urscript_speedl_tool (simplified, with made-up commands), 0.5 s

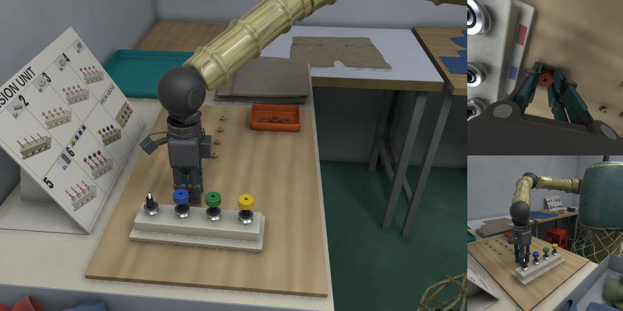R -93 594 707, 0 100 0, 5 0 100, 23. Base. Camera 1426, 0 58 81, 100 0 0

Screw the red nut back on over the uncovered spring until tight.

speedl(in_tool([0.000, -0.002, -0.064, 0.00, 0.00, 0.00]), a=5)
rq_move(214)
set_base([0.000, 0.000, 0.000])
